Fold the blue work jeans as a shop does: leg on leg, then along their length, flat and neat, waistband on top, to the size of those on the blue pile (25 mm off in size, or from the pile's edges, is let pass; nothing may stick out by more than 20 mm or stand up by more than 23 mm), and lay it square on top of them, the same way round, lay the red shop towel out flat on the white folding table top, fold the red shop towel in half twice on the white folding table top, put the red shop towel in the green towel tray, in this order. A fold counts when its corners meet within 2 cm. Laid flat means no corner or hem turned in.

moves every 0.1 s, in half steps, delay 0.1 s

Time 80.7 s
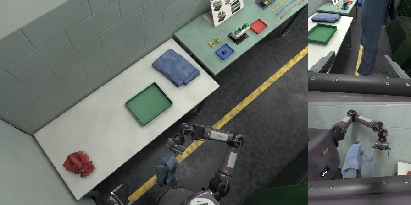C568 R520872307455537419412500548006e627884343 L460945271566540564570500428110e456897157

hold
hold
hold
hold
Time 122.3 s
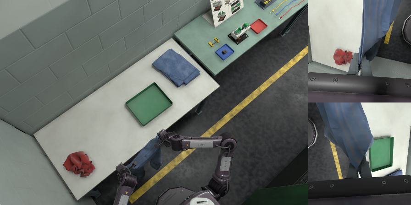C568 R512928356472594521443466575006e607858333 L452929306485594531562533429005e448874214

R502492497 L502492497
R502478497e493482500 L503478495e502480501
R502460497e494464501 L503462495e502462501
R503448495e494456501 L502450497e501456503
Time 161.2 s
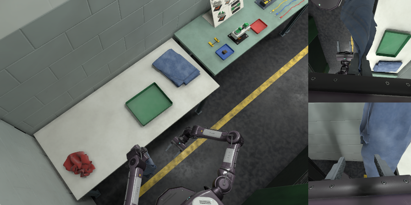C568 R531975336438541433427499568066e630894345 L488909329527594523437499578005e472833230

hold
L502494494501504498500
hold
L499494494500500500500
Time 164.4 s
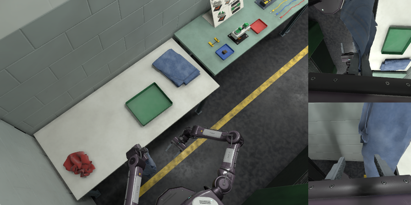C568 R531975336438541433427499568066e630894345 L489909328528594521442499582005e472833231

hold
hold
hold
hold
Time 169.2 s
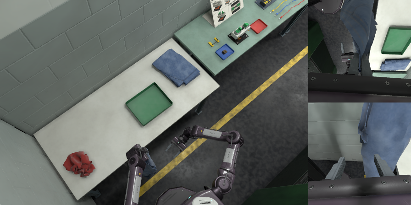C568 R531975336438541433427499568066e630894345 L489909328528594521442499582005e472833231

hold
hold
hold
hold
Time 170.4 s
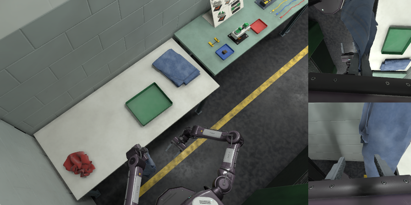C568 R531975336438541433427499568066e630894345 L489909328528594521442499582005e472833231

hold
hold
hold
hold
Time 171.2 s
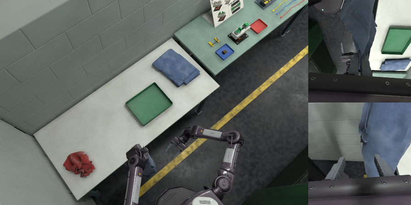C568 R531975336438541433427499568066e630894345 L489909328528594521442499582005e472833231

hold
hold
hold
hold
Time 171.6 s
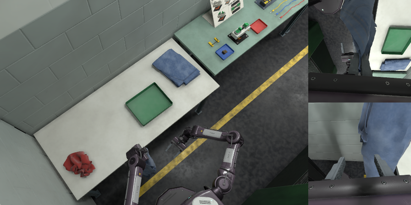C568 R531975336438541433427499568066e630894345 L489909328528594521442499582005e472833231

hold
hold
hold
hold
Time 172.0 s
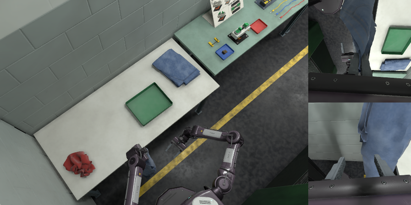C568 R531975336438541433427499568066e630894345 L489909328528594521442499582005e472833231

hold
hold
hold
hold
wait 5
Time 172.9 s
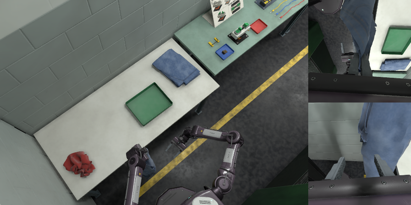C568 R531975336438541433427499568066e630894345 L489909328528594521442499582005e472833231

hold
hold
hold
hold
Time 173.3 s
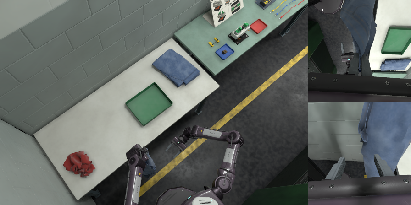C568 R531975336438541433427499568066e630894345 L489909328528594521442499582005e472833231

hold
hold
hold
hold
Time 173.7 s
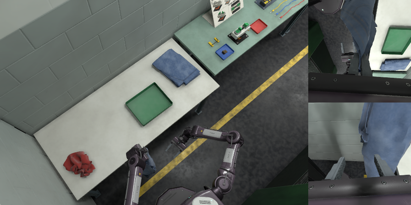C568 R531975336438541433427499568066e630894345 L489909328528594521442499582005e472833231

hold
hold
hold
hold
hold
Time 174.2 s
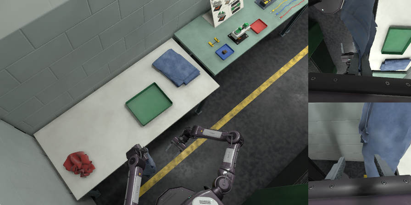C568 R531975336438541433427499568066e630894345 L489909328528594521442499582005e472833231

hold
hold
hold
hold
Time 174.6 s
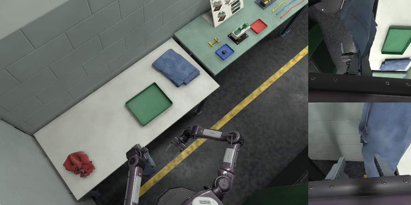C568 R531975336438541433427499568066e630894345 L489909328528594521442499582005e472833231

hold
R482504480500498500489
R463512465497496501500
R458514462496494502500
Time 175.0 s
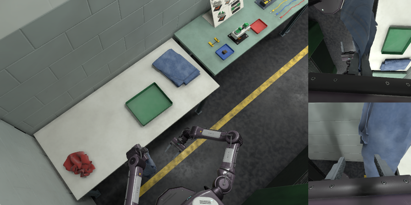C568 R529975334438540432426499567066e628895346 L489909328528594521442499582005e472833231

R461512461
R463512463499496502500
R464512464498496503500
R463512465498496503500
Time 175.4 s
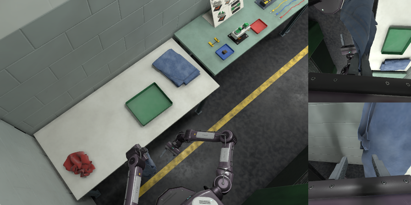C568 R520979326441538429423500564055e621899348 L488910328528594521442499582005e472833231

R461512464499496502500
R457512464499496502500
R459510465498496503500
R475506476
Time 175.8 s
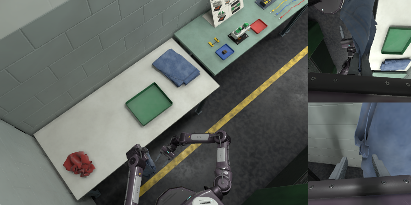C568 R510982318443535426421499561055e611905349 L489909328528594521442499582005e472833231

hold
hold
hold
hold
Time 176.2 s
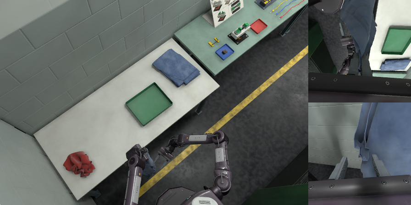C568 R509983317442534426421499561055e610906349 L489910328528594521442499582005e472833231

hold
hold
hold
hold
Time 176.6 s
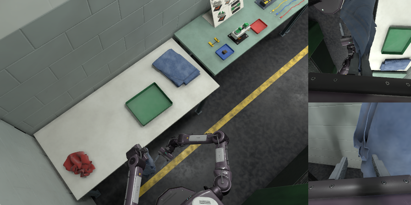C568 R509983318442534426421499561055e610906348 L488910328528594521442499582005e472833231

hold
hold
hold
hold
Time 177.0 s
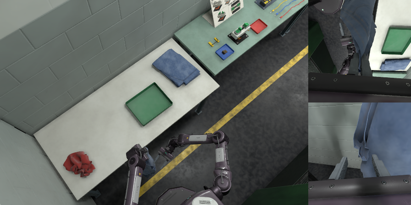C568 R509983317442534426421499561055e610906348 L489910328528594521442499582005e472833231

hold
hold
hold
hold
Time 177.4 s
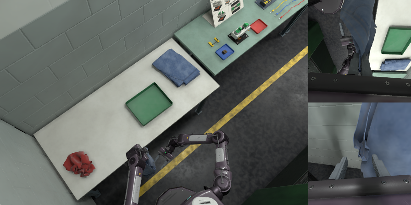C568 R509983318442534426421499561055e610906348 L489909328528594521442499582005e472833231

hold
hold
hold
hold
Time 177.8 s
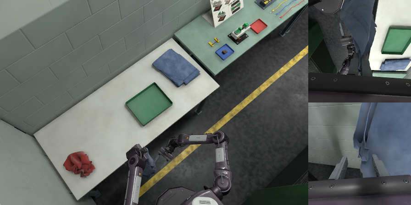C568 R509983317442534426421499561055e610906348 L489909328528594521442499582005e472833231

hold
hold
hold
hold
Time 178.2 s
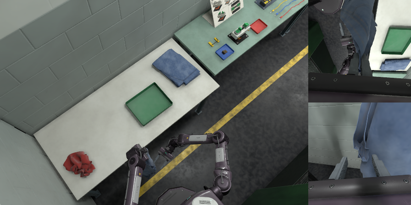C568 R509983317442534426421499561055e610906348 L489909328528594521442499582005e472833231

hold
hold
hold
hold
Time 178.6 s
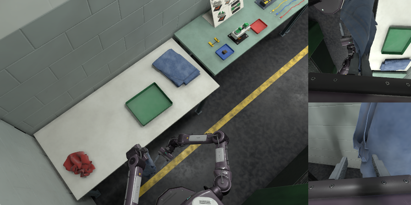C568 R509983317442534426421499561055e610906348 L489909328528594521442499582005e472833231

hold
hold
hold
hold
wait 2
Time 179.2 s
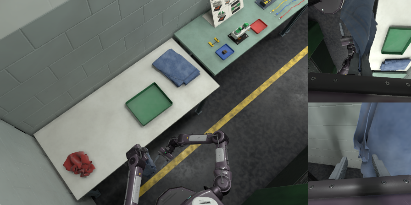C568 R509983317442534426421499561055e610906348 L489909328528594521442499582005e472833231

hold
hold
hold
hold
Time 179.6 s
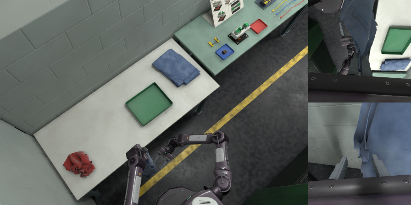C568 R509983317442534426421499561055e610906348 L489909328528594521442499582005e472833231

hold
hold
hold
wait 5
R486506481e477504501
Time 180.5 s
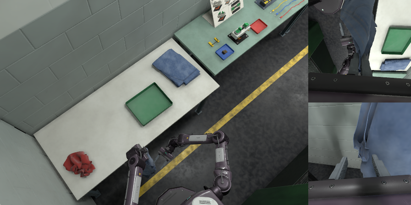C568 R509983317442534426421499561055e610906348 L489909328528594521442499582005e472833231

R474516468
R469518460
R469514457
R468514459
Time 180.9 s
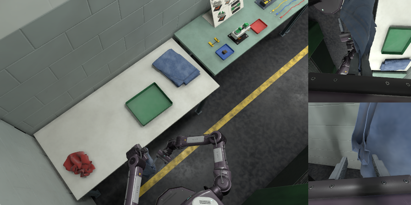C568 R504986312443534426421499561055e605908348 L489909328528594521442499582005e472833231

R473514462
R484508477
R497502491
hold
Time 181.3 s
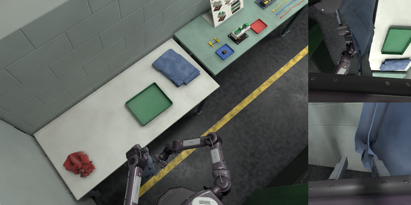C568 R498989305443534426421499561055e600912347 L488909328528594521442499582005e472833231

R502498497500500500460
R501498498500500500460
R499498497500500500460
hold
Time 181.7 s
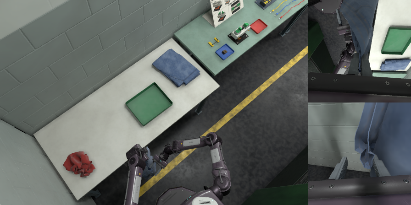C568 R498989305442534426421499561055e600912347 L489909328528594521442499582005e472833231

hold
R502498497500500500460
R502498497500500500470
hold
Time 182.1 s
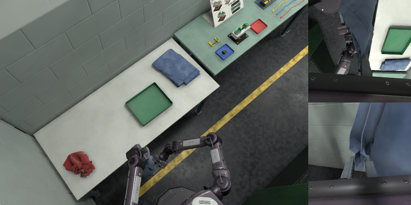C568 R498989305442534426421500561015e600912347 L488909328528594521442499582005e472833231

hold
hold
hold
hold
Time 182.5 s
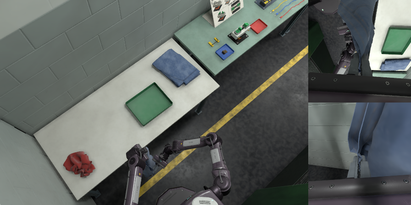C568 R498989305442534426421500561003e600912347 L489910328528594521442499582005e472833231

hold
hold
hold
hold
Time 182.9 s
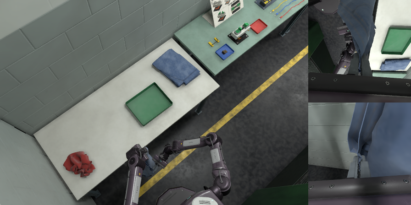C568 R498989305442534426421500561003e600912347 L489910328528594521442499582005e472833231

hold
hold
hold
hold
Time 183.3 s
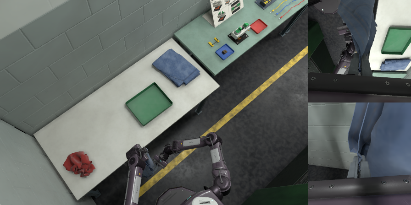C568 R498989305442534426421500561003e600912347 L489909328528594521442499582005e472833231

hold
hold
hold
hold
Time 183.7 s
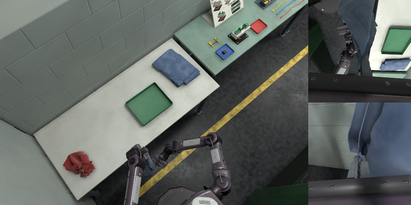C568 R498989305442534426421500561003e600912347 L489909328528594521442499582005e472833231

hold
hold
hold
hold
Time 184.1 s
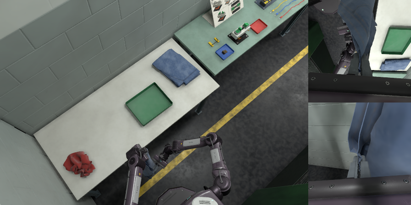C568 R498989305442534426421500561003e600912347 L489909328528594521442499582005e472833231

hold
hold
hold
hold
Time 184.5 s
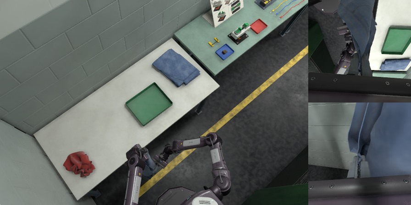C568 R498989305442534426421500561003e600912347 L489909328528594521442499582005e472833231

hold
hold
hold
hold
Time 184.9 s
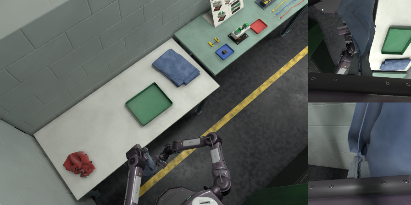C568 R498989305442534426421500561003e600912347 L489910328528594521442499582005e472833231

hold
hold
hold
hold
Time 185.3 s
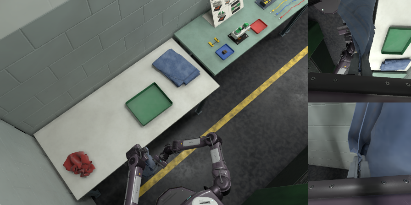C568 R498989305442534426421500561003e600912347 L489910328528594521442499582005e472833231

hold
hold
hold
hold
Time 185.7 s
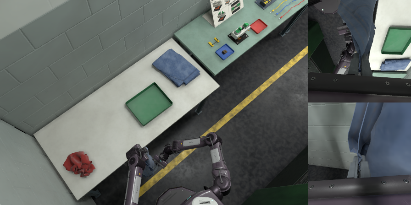C568 R498989305442534426421500561003e600912347 L489909328528594521442499582005e472833231

hold
hold
hold
hold
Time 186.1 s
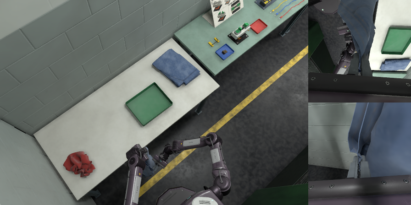C568 R498989305442534426421500561003e600912347 L489909328528594521442499582005e472833231

hold
hold
hold
hold
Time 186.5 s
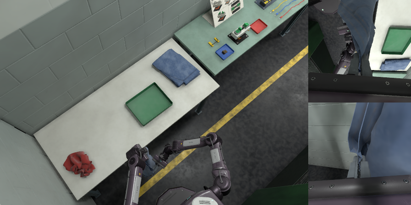C568 R498989305442534426421500561003e600912347 L489909328528594521442499582005e472833231

hold
hold
hold
hold
